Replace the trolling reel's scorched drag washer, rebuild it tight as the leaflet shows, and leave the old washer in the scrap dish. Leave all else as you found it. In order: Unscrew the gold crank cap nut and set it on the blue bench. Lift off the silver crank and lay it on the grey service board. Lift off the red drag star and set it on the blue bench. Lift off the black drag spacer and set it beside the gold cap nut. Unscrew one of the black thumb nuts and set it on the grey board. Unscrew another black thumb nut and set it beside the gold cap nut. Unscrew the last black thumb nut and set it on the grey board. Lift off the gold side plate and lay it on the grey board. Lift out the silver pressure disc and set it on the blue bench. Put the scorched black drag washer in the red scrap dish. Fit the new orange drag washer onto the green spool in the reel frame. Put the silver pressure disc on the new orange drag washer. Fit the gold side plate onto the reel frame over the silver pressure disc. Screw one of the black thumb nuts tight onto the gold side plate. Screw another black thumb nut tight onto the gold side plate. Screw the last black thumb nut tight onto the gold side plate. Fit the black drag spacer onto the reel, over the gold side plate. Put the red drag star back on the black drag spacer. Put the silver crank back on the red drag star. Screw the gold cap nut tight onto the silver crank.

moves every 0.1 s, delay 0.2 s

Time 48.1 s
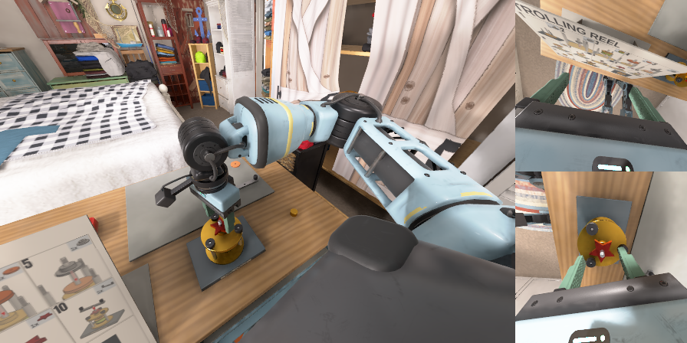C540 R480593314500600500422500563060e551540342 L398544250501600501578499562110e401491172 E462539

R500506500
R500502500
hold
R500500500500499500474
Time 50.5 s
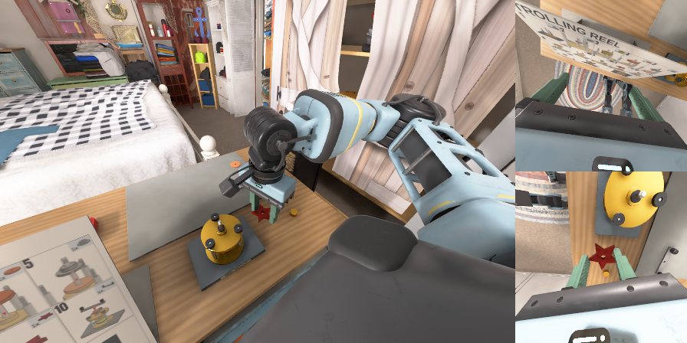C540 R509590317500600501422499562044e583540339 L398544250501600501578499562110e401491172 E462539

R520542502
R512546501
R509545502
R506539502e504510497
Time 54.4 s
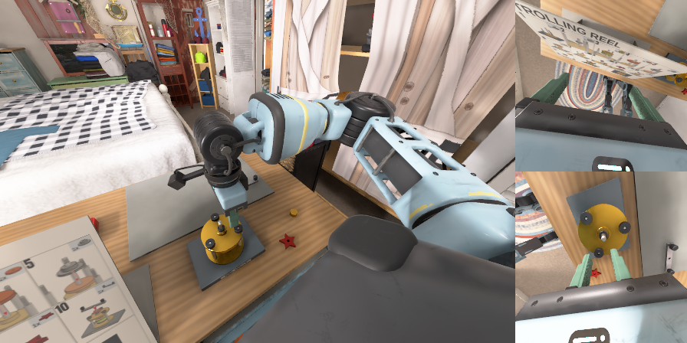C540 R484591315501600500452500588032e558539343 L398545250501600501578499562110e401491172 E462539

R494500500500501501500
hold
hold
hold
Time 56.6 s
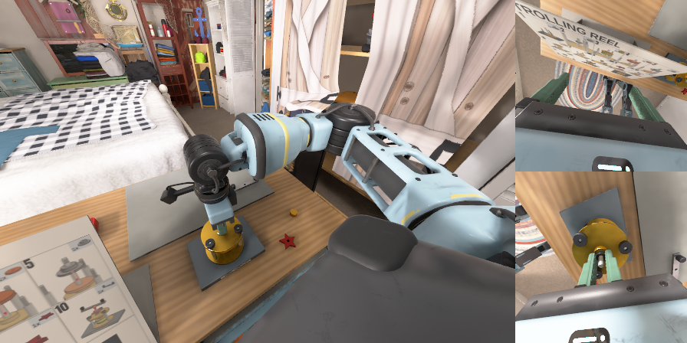C540 R479602314500600500455500589017e551545342 L398545250501600501578499562110e401491172 E462539

R502476501
R509479508
R519484517
R528492526500500500500
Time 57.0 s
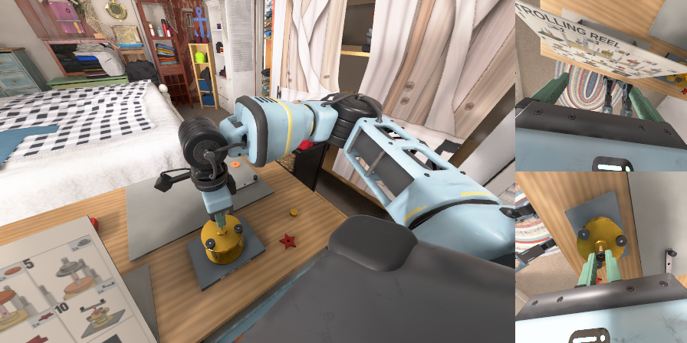C540 R480592315500600500455500589017e551540342 L398545250501600501578499562110e401491172 E462539

R534498533
R537500536
R538500536
R538501535e542502492
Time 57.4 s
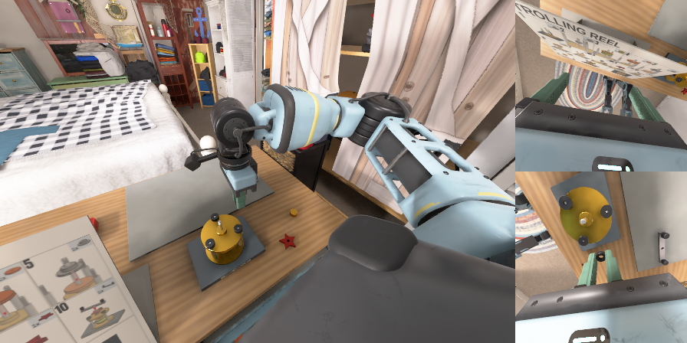C540 R492589327500600500455500589017e565540342 L398544250501600501578499562110e401491172 E462539

R537504535
R536510534
R533518532
R526530525
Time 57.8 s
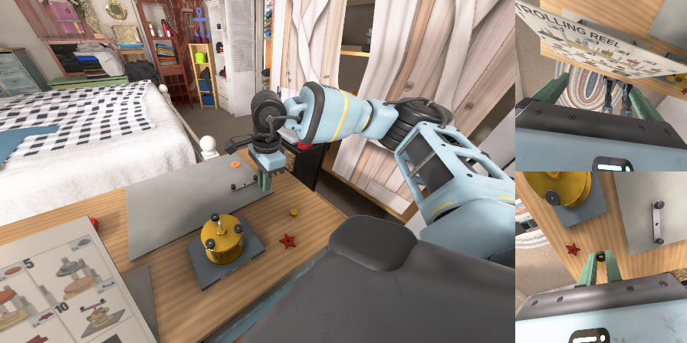C540 R507590341500600500455500589017e584541339 L398544250501600501578499562110e401491172 E462539

R518541518
R512547512
R508546509501500500500
R506541506e502509499
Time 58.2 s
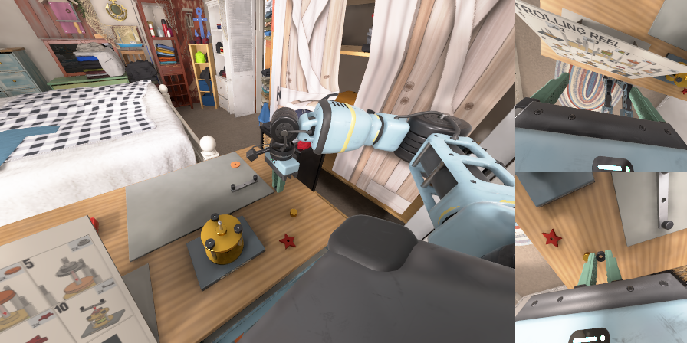C540 R519605352500600499455501589017e594547336 L398544250501600501578499562110e401491172 E462539

R505534504e502506499
R503524503
R501517501
R499513500
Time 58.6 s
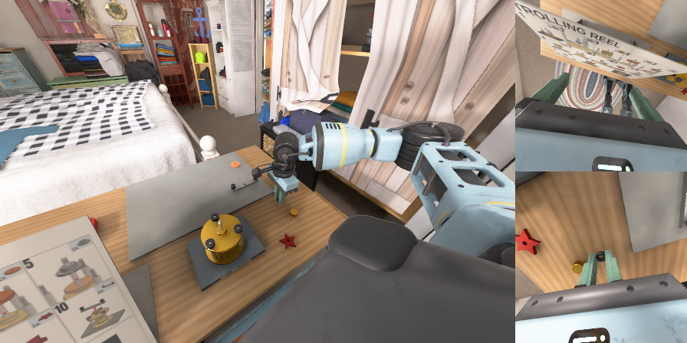C540 R521620355500600500455500589017e595552335 L398544250501600501578499562110e401491172 E462539

R500511500
R500506500
hold
hold
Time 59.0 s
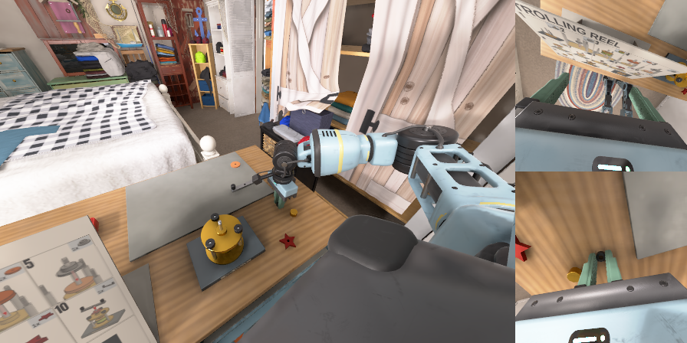C540 R522627355500600500455500589017e594554335 L398545250501600501578499562110e401491172 E462539

R500501499500500500518
hold
hold
hold
R500499500
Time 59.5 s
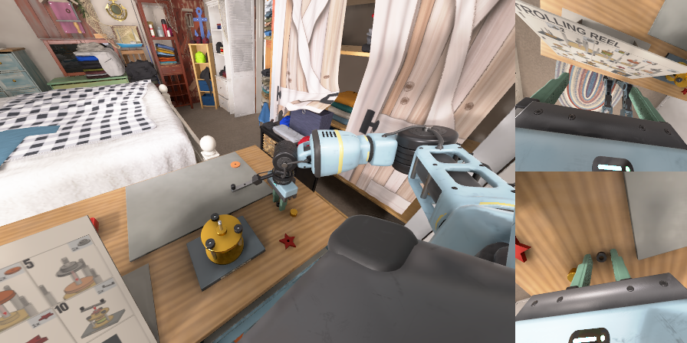C540 R522627355500600500455500589035e594554335 L398545250501600501578499562110e401491172 E462539

R500493500
R499484500500503500500
R497474499500516500500
R495465497500531500500
R493458495499541501500
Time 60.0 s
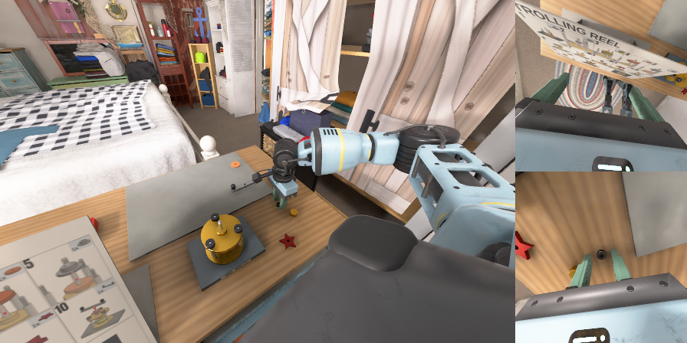C540 R522624355500600500456500590035e595553335 L398544250501600501578499562110e401491172 E462539

R491454494499545501500e497484502
R490454493499547500500
R487458491499547500500
R480468487500548500500
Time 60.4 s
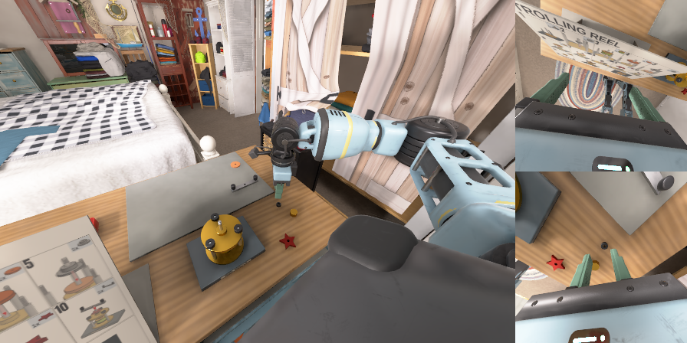C540 R519609353499600500503500600035e594548336 L398544250501600501578499562110e401491172 E462539

R473479483500548500503
R468488479499547500500e472489509
R464494478499546501495
R461499476499546501500
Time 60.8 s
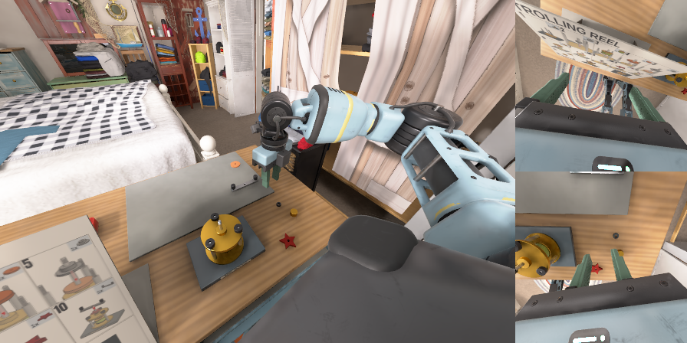C540 R512592348500600501568500573036e587543338 L398544250501600501578499562110e401491172 E462539

R460502475499546500500
R460502474500546500500
R461502474500545500500e458492502
R464501477499542501500
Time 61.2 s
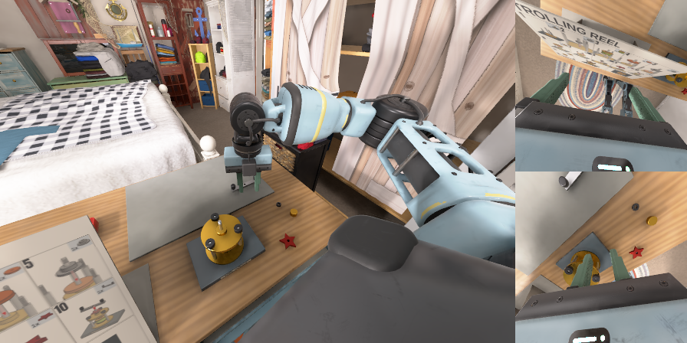C540 R494590337500600500600500504033e571540342 L398544250501600501578499562110e401491172 E462539

R467501479499538501500
R475503484500529500503
R482500489500520501500
R491500494500511501496
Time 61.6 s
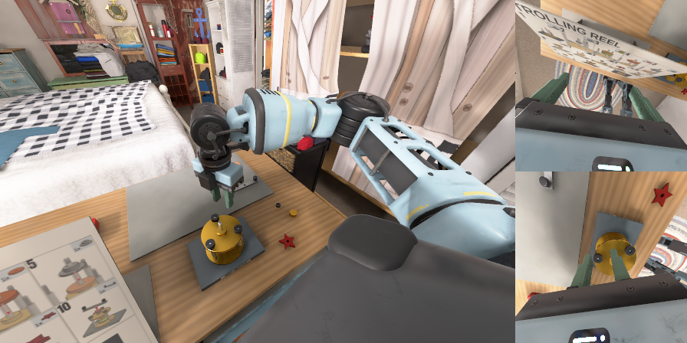C540 R478592327500600500583500444033e553539342 L397546250501600501578499562110e401491173 E462539

R497500498500504500500
hold
hold
hold
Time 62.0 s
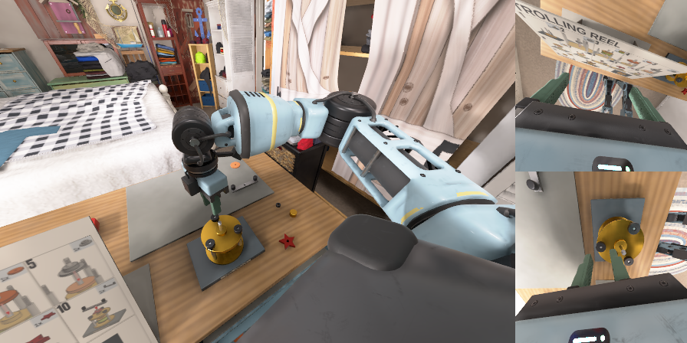C540 R473592324500600500570500429032e548539342 L398545250501600501578499562110e401491173 E462539

hold
R500508500
R500516500
R500522500
R500523501
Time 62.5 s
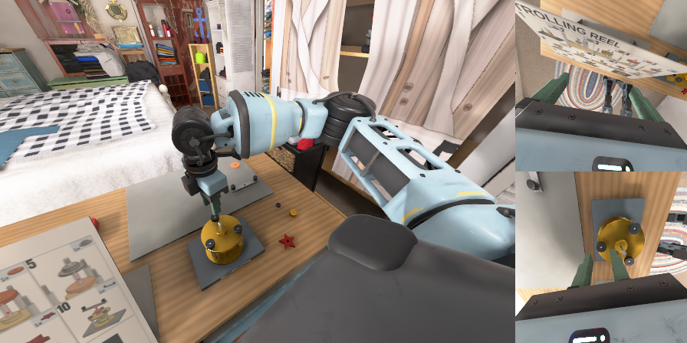C540 R473593324500600501570500429032e548539342 L398545250501600501578499562110e401491173 E462539

R501520500
R501514500
R500508500
hold
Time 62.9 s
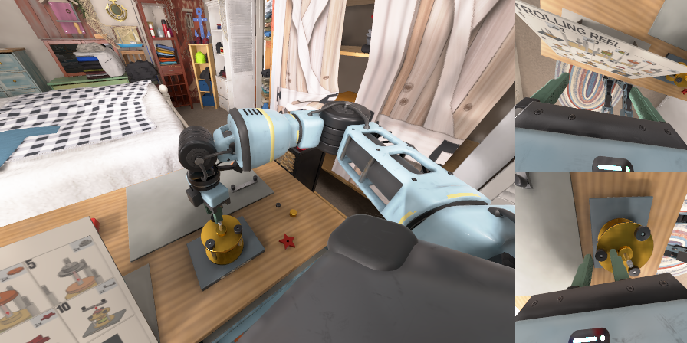C540 R473603324500600500570500429032e548544342 L398545250501600501578499562110e401491173 E462539

hold
hold
R500500500500500500483
hold
hold
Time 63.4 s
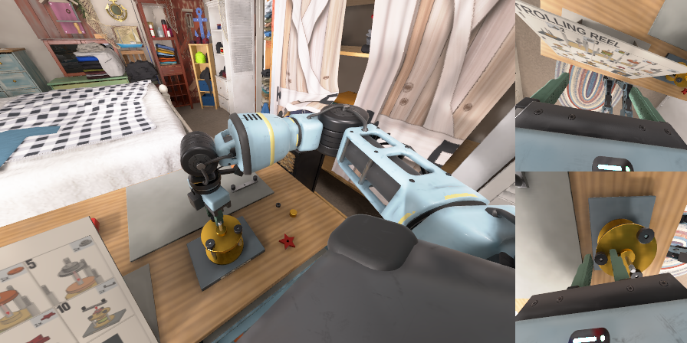C540 R473605324500600500570500429032e548545342 L398545250501600501578499562110e401491173 E462539

hold
R500500500500487500500
R500500500500465500500
R500500500500449500490
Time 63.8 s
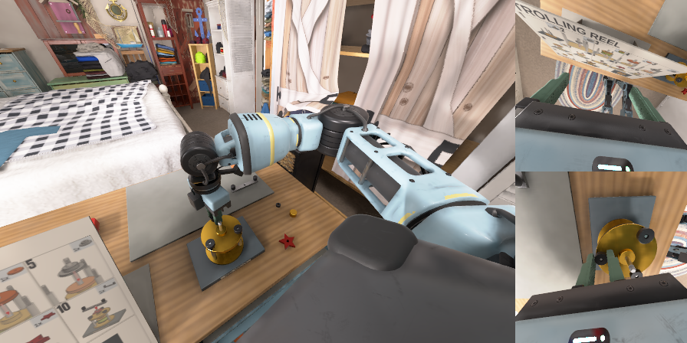C540 R473605324500600500570500429022e548545342 L398545250501600501578499562110e401491173 E462539

R500500500500444500500e501498500
R500500500501443500500
R501500500501444500500
R501500500501444500500
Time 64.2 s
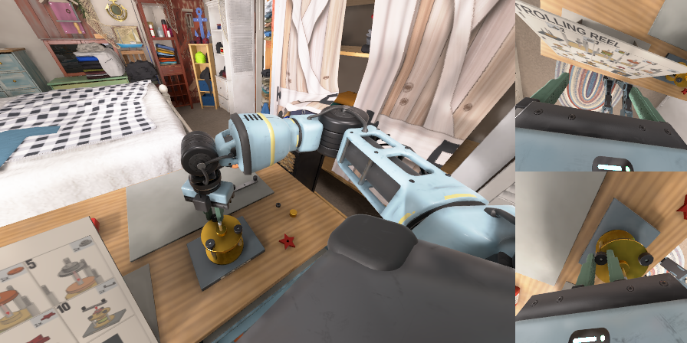C540 R473605324500600500599500488021e548546342 L398545250501600501578499562110e401491173 E462539

R501500500501443499500
R501500500501443499500e499498500
R501500500501444500500
R501500500501443500500
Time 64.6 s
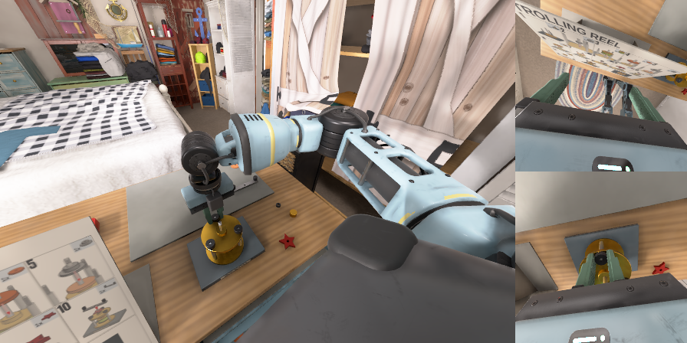C540 R473605324500600500574501567021e548546342 L398546250501600501578499562110e401491173 E462539

R501500500501443499500
R501500500502444499500e500498500
R501500500502444500500
R501500501501443500500
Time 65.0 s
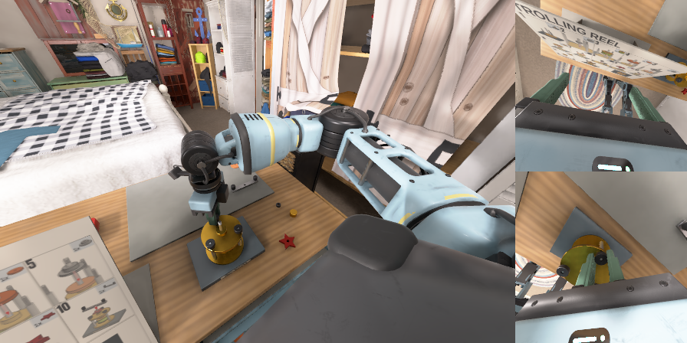C540 R473605324499600499509501600021e548546342 L398545250501600501578499562110e401491172 E462539

R501499501501443500500
R501500501502444500500e500498500
R501500501502444500500
R501500501502444500500
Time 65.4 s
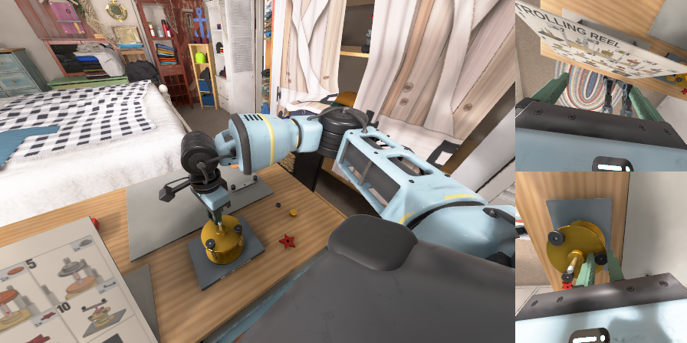C540 R473605324500600499423500564021e548547342 L398545250501600501578499562110e401491173 E462539

R501499501501444500500
R501499501501443500500e501498500
R501499501501443500500
R500500501501444500500
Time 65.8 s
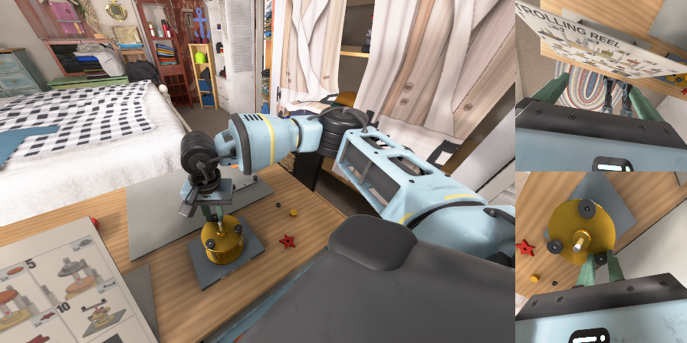C540 R473604323500600499401500485021e548547342 L398545250501600501578499562110e401491173 E462539

R500500501501444500500
R500500501501444500500e500498500
R500500501501452500500
R500500501501474500500
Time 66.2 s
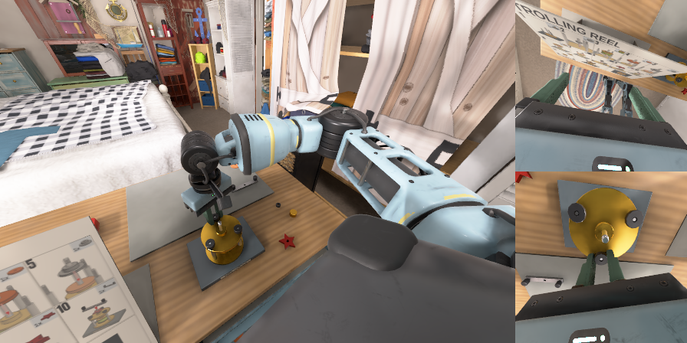C540 R473605324500600499438499421021e548547342 L398545250501600501578499562110e401491173 E462539

hold
R500500501501499500500
hold
hold
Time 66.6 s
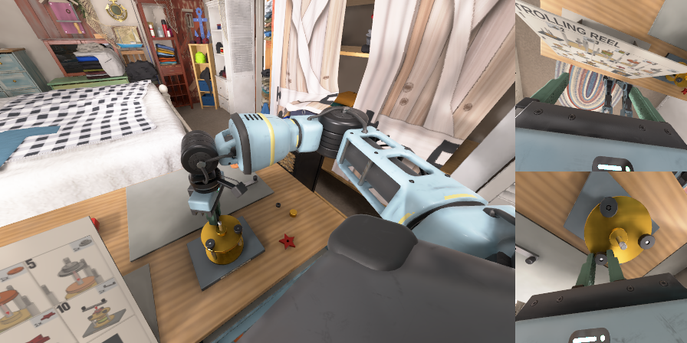C540 R473605324500600499488499401021e548547342 L398545250501600501578499562110e401491173 E462539

R500500500501524500515
R500500500501548500509
R500500500500555500500e500498500
R500500500500556500500
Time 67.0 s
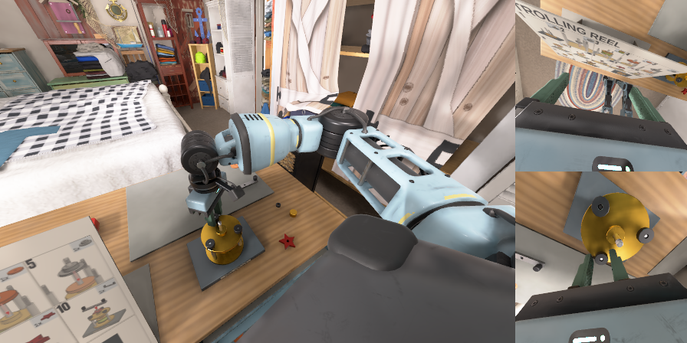C540 R473604324500600499464499407036e548547342 L398545250501600501578499562110e401491173 E462539

R500499500500556500500
R500500499500556501500
R500500500500557501500e501498500
R500500500499557501500
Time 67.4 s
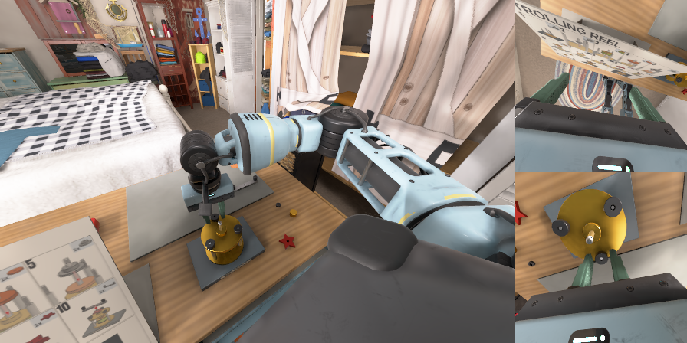C540 R473604324500600500407500465030e548546342 L398545250501600501578499562110e401491173 E462539

R500500500499556500500
R500501500499556500500
R500500500500557501500e500497500
R500500500500557501500
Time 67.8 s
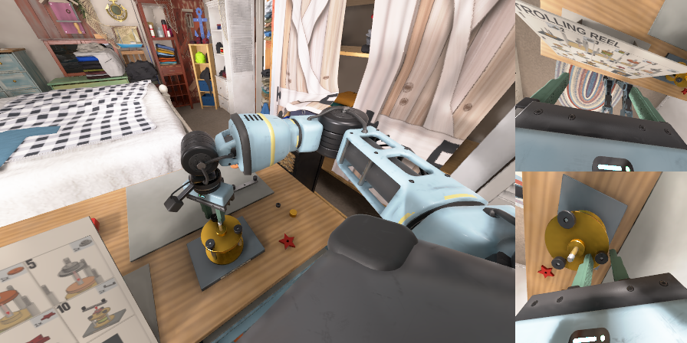C540 R473605324500600500412500547030e548546342 L398545250501600501578499562110e401491173 E462539

R500499500499557500500
R500500500499556500500
R500500500499556500500e500498500
R500500500500556501500
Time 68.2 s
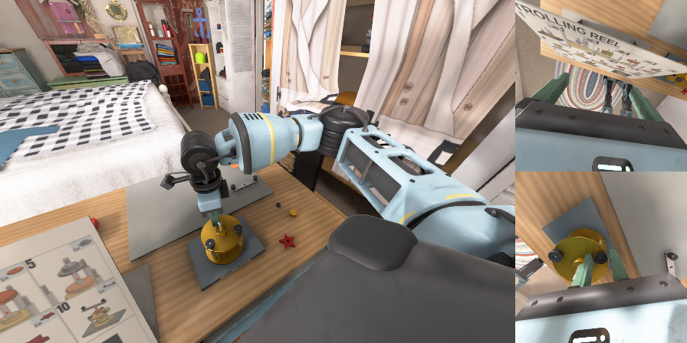C540 R473604324500600500479500598030e548546342 L398545250501600501578499562110e401491173 E462539

R500500500500557501500
R500500500499557500500
R500500500499556500500e500498500
R500500500500556500500
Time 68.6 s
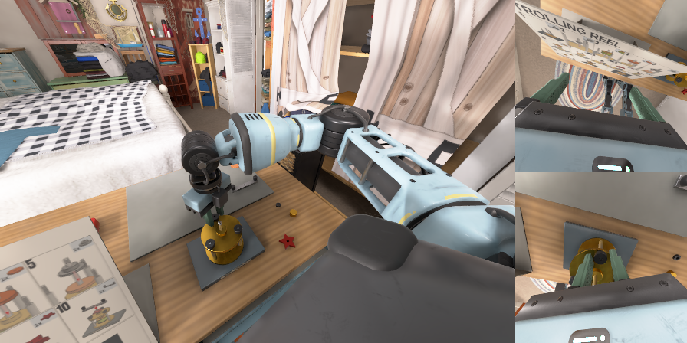C540 R473604324499600500551500586030e548546342 L398545250501600501578499562110e401491173 E462539

R500500500500557500500
R500500500499556500500e501497500
R500500500499554500500
R500500500500535500500
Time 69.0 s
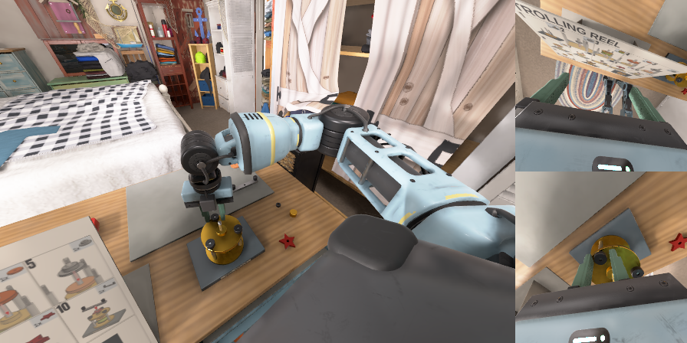C540 R473604324500600500600500508030e548546342 L398545250501600501578499562110e401491173 E462539

R500500499500513500486
hold
R500500500
hold
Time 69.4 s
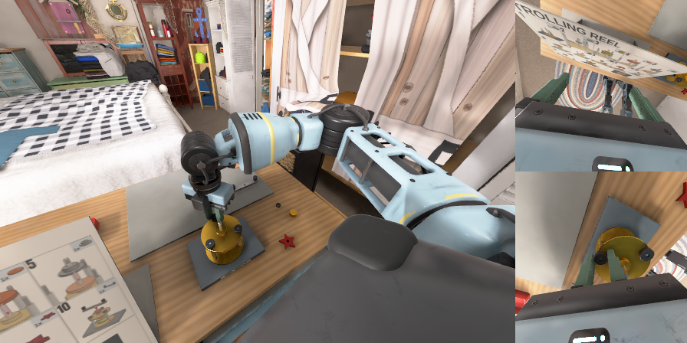C540 R473605324500600500594500466024e548545342 L398546250501600501578499562110e401491173 E462539

R501500500500497500500
R501500500500478500491
R501500500501457500500
R501500500501446500500
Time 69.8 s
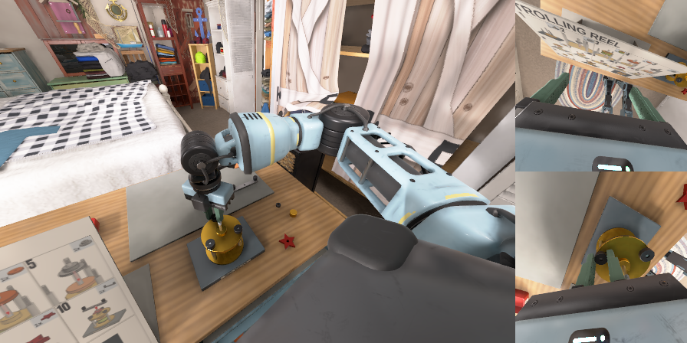C540 R473605324500600500596500472022e548545342 L398545250501600501578499562110e401491173 E462539

R501500500501443499500
R501500500501443499500e500498500
R501500500501443499500
R501500500501443499500
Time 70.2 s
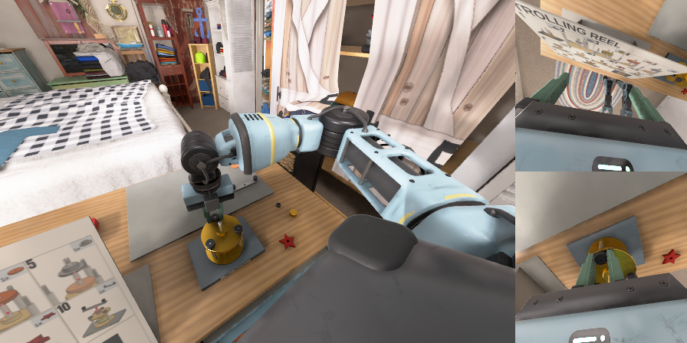C540 R473604324499600500587500549022e548546342 L398545250501600501578499562110e401491173 E462539

R501500500501443499500
R501500500501443499500e500498500
R501500500501443499500
R501500500501443500500
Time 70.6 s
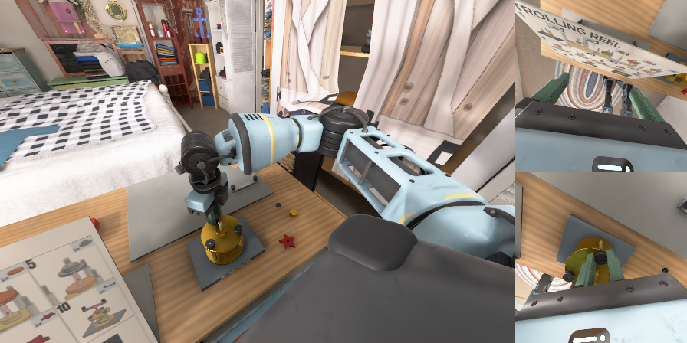C540 R473604324499600500530501595022e548546342 L398545250501600501578499562110e401491172 E462539

R501500500501443500500
R501500500502444500500
R501500500502443500500e500497500
R501500500501443500500
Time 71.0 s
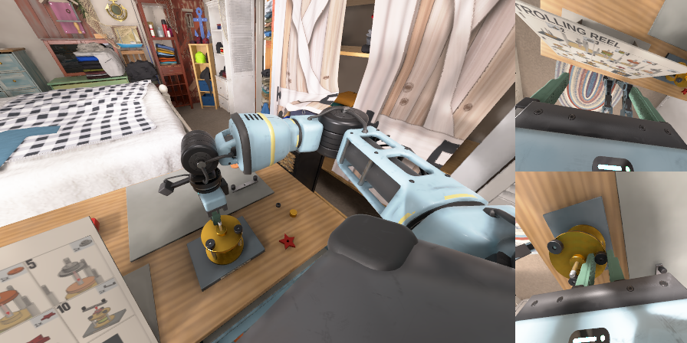C540 R473604324500600499439501579022e548546342 L398546250501600501578499562110e401491173 E462539

R501500500501443500500
R501500500501443500500
R501500500501443500500
R501500500501443500500e500498500
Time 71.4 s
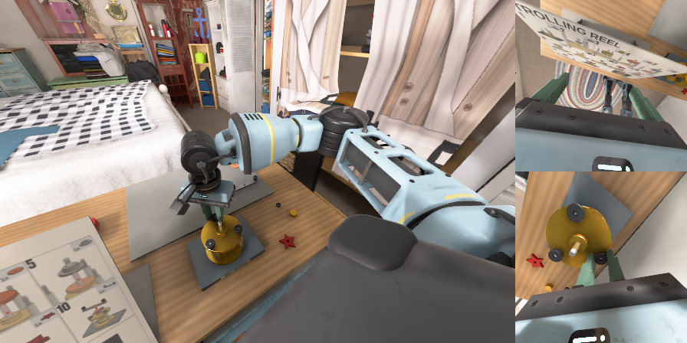C540 R473604324500600499400500506022e548546342 L398545250501600501578499562110e401491173 E462539

R501500500501443500500
R501500500501443500500
R501500500501443500500
R501500500501445500500e500498500
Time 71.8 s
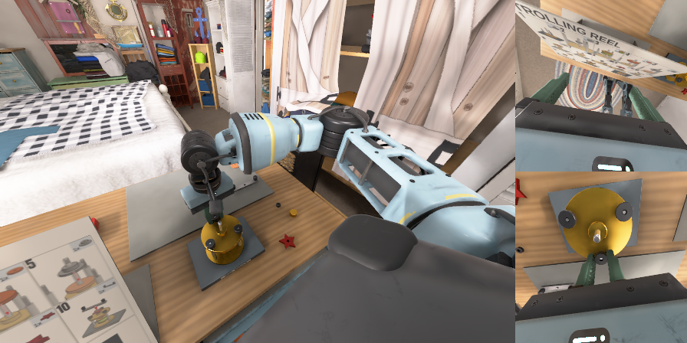C540 R473604324500600499430499429022e548546342 L398545250501600501578499562110e401491173 E462539

R501500500501462500500
hold
R501500500501497499500
hold
